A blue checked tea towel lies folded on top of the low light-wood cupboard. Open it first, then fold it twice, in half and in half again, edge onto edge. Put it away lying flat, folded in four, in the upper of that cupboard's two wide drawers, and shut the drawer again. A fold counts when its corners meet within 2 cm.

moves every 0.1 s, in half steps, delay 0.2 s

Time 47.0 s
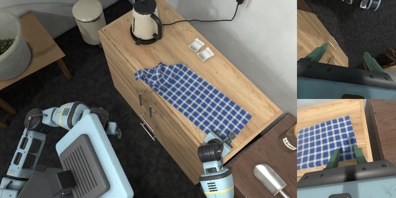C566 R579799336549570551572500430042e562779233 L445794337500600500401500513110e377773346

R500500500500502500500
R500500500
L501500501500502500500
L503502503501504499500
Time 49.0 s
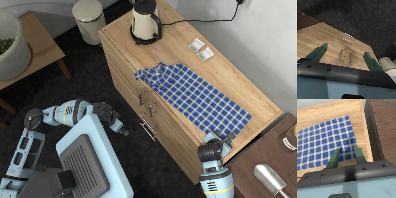C566 R579799336550571550571500430042e562779234 L457799349517598508426507567110e376773346

L523508539523544495500e496504501
L523508542524546497500e496504501
L523506545526546498500e497498500
L521504546528546498500
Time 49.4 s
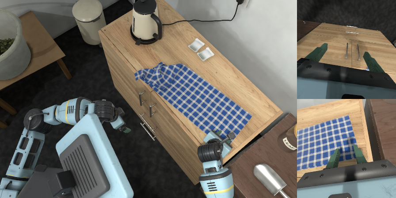C566 R579799336550571551571500430042e562779234 L463801357525596515452499588110e376773346

L518504546533548500500
L518506549532548502500
L518502549534548504500
L515500549537548507500e496496501
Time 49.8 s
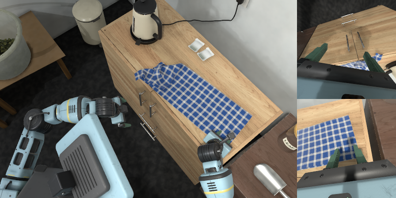C566 R579799336550571551571500430042e562779234 L467802367533591525485479597110e376774347

L514500550538548508500e494492500
L514498550539546510500e494498500
L511496550541546511500
L507500548541546514500
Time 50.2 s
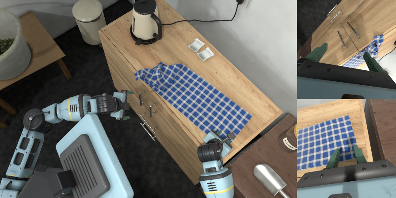C566 R579799336550571550571500430042e562779234 L471803378540585534521455587110e375773347

L507496548542544515500
L507494546543542517500
L506492544543540520500
L504494543543538520500
